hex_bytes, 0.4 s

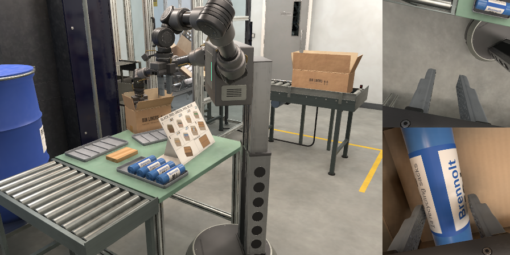R -384 674 2356, -5 99 9, 84 0 55, 59. L -107 297 1313, 0 100 0, 63 0 78, 30. Base. Camera 826, -1 32 95, 100 2 0

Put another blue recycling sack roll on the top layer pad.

82A80B672800800800763800800800800800800B9B800800800
